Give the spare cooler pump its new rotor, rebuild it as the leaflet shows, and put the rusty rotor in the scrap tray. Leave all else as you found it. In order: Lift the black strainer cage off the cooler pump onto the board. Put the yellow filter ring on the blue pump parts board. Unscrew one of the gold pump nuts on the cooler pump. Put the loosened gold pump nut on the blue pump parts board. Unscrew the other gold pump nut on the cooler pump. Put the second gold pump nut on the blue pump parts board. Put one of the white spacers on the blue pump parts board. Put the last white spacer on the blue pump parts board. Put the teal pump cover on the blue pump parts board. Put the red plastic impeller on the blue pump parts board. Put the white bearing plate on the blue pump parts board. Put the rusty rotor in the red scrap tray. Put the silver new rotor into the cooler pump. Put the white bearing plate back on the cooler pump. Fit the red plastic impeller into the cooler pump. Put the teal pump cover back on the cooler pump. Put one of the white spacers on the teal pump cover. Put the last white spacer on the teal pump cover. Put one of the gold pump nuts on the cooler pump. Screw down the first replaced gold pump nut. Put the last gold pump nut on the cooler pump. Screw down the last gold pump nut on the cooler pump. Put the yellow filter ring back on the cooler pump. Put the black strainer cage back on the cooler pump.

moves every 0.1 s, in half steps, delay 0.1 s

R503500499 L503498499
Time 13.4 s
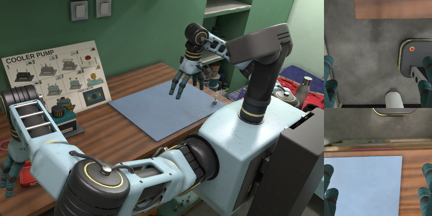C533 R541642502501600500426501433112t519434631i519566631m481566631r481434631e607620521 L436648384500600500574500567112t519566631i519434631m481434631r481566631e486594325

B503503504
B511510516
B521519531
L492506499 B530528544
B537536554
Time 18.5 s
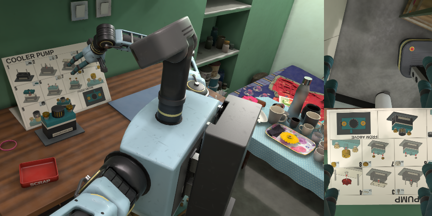C533 R438640529457577548426501433112t519434631i519566631m481566631r481434631e532618525 L401648327500600500544500590112t519566631i519434631m481434631r481566631e470594291

R498504493500492494500t500512500i500488500m500488500r500512500
R496506488500484489500t500512500
R493508483501478485500t500511500i500489500m500489500r500511500
R493510478500474483500t500510500i500489500m500489500r500511500
R492512476500470481500t500510500i500485501m500485501r500515501
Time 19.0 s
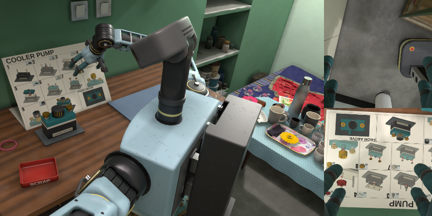C533 R437641527458579545430504428093t519446631i519555631m481555631r481445631e531618525 L401648327500600500544500590112t519566631i519434631m481434631r481566631e470594291

R492512476500470481500t500503500i500497500m500498500r500502500
R492512476500468481500t500504500i500494500m500494500r500506500
R492512474499468478500t500499500i500502499m500502499r500498499
R492512476499468478500i500501499
R490512475501468479500
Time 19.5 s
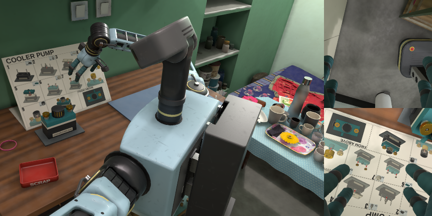C533 R435644521461585535452514413072t519456631i519544632m481544632r481456632e527617524 L401648327500600500544500590112t519566631i519434631m481434631r481566631e470594291

R490512475500470481500
R490510475500470481500
R491510478499470478500
R491510478499468478500
R491512478500468481500
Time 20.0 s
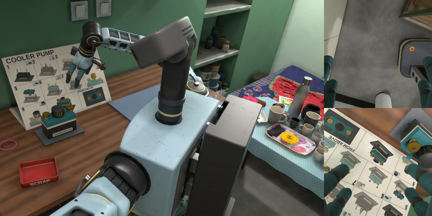C533 R432647516469591526477519405075t519454631i519546631m481546631r481454631e520617522 L401648327500600500544500590112t519566631i519434631m481434631r481566631e470594291

R491512478500468481500
R490512480500470481500
R490510480501470479500
R492510480501468479500
R491510478498468480500
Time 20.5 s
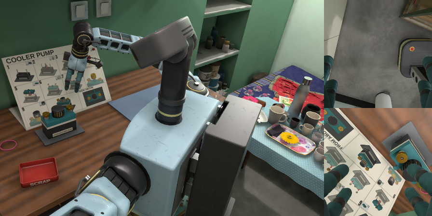C533 R430649512477595520502521402075t519454631i519546631m481546631r481454631e513616520 L401648327500600500544500590112t519566631i519434631m481434631r481566631e470594291

R489512477498468482500
R485516471495468483500
R482520466495466485500
R481522464492466487500
R481522464491466488500
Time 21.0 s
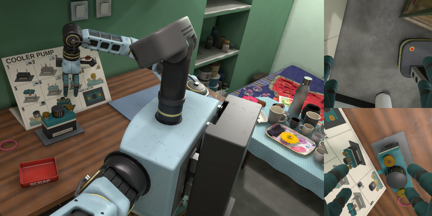C533 R426653505488598513532516407075t519454631i519546631m481546631r481454631e505616516 L401648327500600500544500590112t519566631i519434631m481434631r481566631e470594291

R480522465491466488500
R480522467491466488500
R482520472493468489500
R483518475493472491500
R488514481494478494500
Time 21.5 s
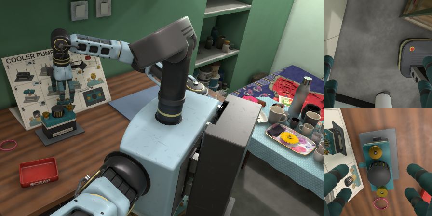C533 R422658497496600504556505418075t519454631i519546631m481546631r481454631e497618511 L401648327500600500544500590112t519566631i519434631m481434631r481566631e470594291

R492510487495484496500
R498506493499490497500
R501502496
R503500499500498500500
hold
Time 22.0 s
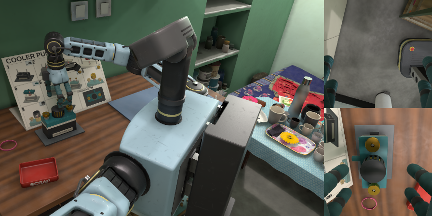C533 R419660494500600501566501425075t519454631i519546631m481546631r481454631e493619508 L401648327500600500544500590112t519566631i519434631m481434631r481566631e470594291

hold
R499508504t500504500i500495500m500495500r500505500
R496518505500502500500
R490534505t500504500i500496500
R487546506499504502500t500509499i500485499m500486499r500514499
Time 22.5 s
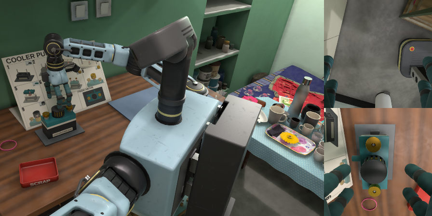C533 R419662495500600501566500425069t519458631i519542631m481542631r481458631e493619508 L401648327500600500544500590112t519566631i519434631m481434631r481566631e470594291

R490554505499502502500t500500499i500498500m500499500r500501500
R496556505t500499500i500502500
R501548503
R502536501i500504500
R502520501
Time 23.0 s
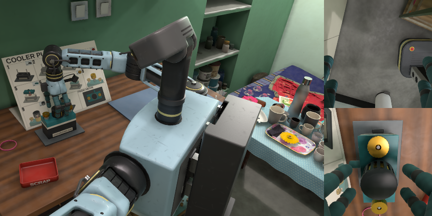C533 R416673496500600500565500424064t519459631i519539631m481540631r481460631e492624507 L401648327500600500544500590112t519566631i519434631m481434631r481566631e470594291

hold
R504502501
hold
hold
hold
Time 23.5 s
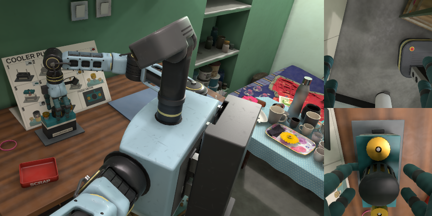C533 R416676496499600500565501424066t519459631i519541631m481541631r481459631e492625507 L401648327500600500544500590112t519566631i519434631m481434631r481566631e470594291

hold
Rt500505500i500495500m500495500r500505500
hold
R503498499t500505500i500495500
Rt500505500i500495500m500495500r500505500
Rt500505500i500495500m500495500r500505500
Rt500505500i500495500m500495500r500505500
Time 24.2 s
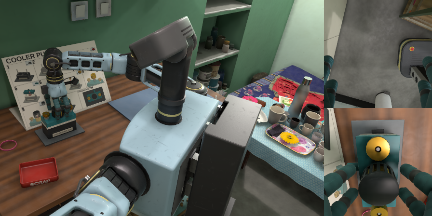C533 R416676495499600500565501424057t519464631i519536631m481536631r481464631e492625507 L401648327500600500544500590112t519566631i519434631m481434631r481566631e470594291

R504500501t500505500i500495500m500495500r500505500
Rt500505500i500495500m500495500r500505500
Rt500505500i500495500m500495500r500505500
Rt500505500i500495500m500495500r500505500
Rt500506500i500495500m500495500r500505500
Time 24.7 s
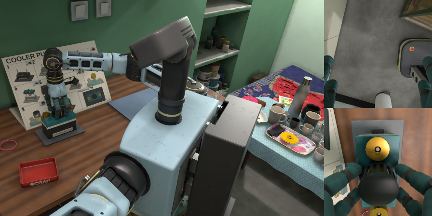C533 R417676495499600500565501424041t519472631i519529631m481529631r481471631e492625507 L401648327500600500544500590112t519566631i519434631m481434631r481566631e470594291

Rt500506500i500495500m500495500r500505500
Rt500506500i500495500m500494500r500506500
Rt500501500i500499500m500499500r500501500
Rt500507497i500490497m500489497r500510497
Rt500514495i500480493m500479493r500520493
Rt500519493i500473489m500472489r500527489
Rt500517494
Rm500473489
hold
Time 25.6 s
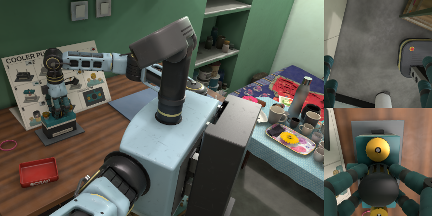C533 R417676496499600500565500424026t520480630i519522630m481524631r481477631e492625507 L401648327500600500544500590112t519566631i519434631m481434631r481566631e470594291

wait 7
R503494499
R503492499
hold
R502494501
R502494501
R501494503
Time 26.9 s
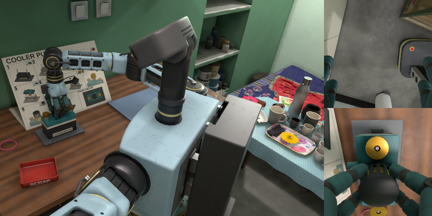C533 R417675495499600500565501424026t520480630i519522630m481524631r481477631e492625507 L401648327500600500544500590112t519566631i519434631m481434631r481566631e470594291

R502492501
hold
hold
hold
hold
R504482501
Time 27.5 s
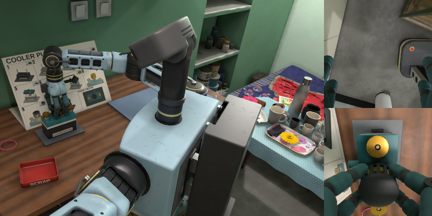C533 R416674495499600500565501424026t520480630i519522630m481524631r481477631e492624507 L401648327500600500544500590112t519566631i519434631m481434631r481566631e470594291

R504462501t499514495i501476491m501473489r501526489
R510438508
R520430516
R546448538
R572476560
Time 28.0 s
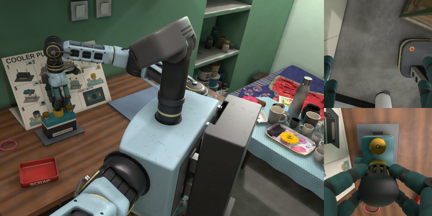C533 R418663497499600500565501424026t519480630i519522630m481524631r481477631e493621508 L401648327500600500544500590112t519566631i519434631m481434631r481566631e470594291

R588496574501500498500
R595504580
R595506580i501477491m501473489r501526489
R595508580i501477491m501473489r501526489
R597508581t499514495i501477491m501473489r501526489
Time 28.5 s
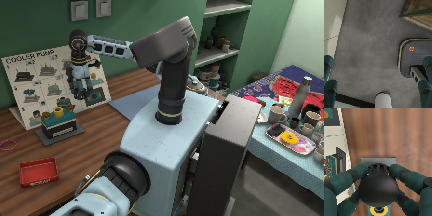C533 R437662513499600501565501424026t519480630i519522630m481524631r481477631e510621519 L401648327500600500544500590112t519566631i519434631m481434631r481566631e470594291

R599508580i501477491m501473489r501526489e596500528
R599508580i501477491m501473489r501526489
R597510581i501477491m501473489r501526489
R595510580i501477491m501473489r501526489
R595508580i501477491m501473489r501526489
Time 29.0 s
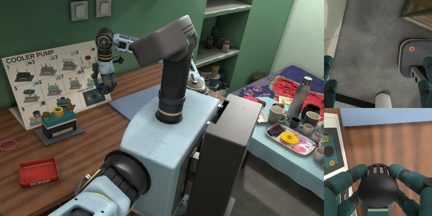C533 R459665531499600501565501424026t519480630i519522630m481524631r481477631e532622525 L401648327500600500544500590112t519566631i519434631m481434631r481566631e470594291

R595506578i502477491m501473489r501526489
R595506578i502477491m502473489r502526489
R595508578i502477491m502473489r502526489
R595510578i502477491m502473489r502526489
R595508578i502477491m502473489r502526489
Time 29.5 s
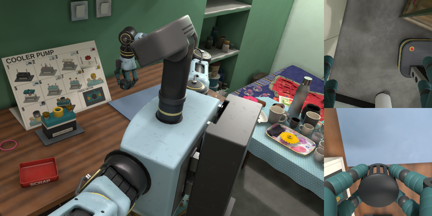C533 R480666548499600500565501424025t519480630i519522630m481524631r481477631e550623525 L401648327500600500544500590112t519566631i519434631m481434631r481566631e469594291

R595506580i502477491m502473489r502526489
R595506580i502477491m502473489r502526489
R595508580i502477491m502473489r502526489
R593508578i502477491m502473489r502526489
R592508577i502477491m502473489r502526489
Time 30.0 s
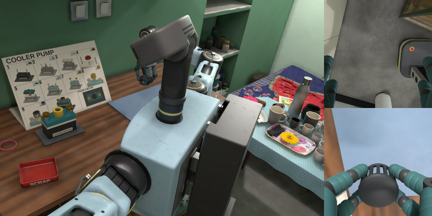C533 R501668566500600500565500424025t519480630i519522630m481524631r481477631e561623522 L401648327500600500544500590112t519566631i519434631m481434631r481566631e469594291

R590512576i502477491m502473489r502526489
R588522574i502477491m502473489r502526489
R580546567i502477491m502473489r502526489
R569568556i502477491m502473489r502526489
R550584539i502477491m502473489r502526489
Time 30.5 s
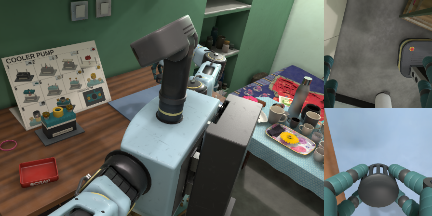C533 R520675583500600500565500424025t519480630i519521630m481524631r481477631e565623520 L401648327500600500544500590112t519566631i519434631m481434631r481566631e469594291

R529588521i502478491m502473489r502526489
R512578508t499513496i502478491m502473488r502526489
R504560501i502478491m502473488r502526489
R501536498i502478491m502473488r502526489
Ri502478492m502473489r502526489
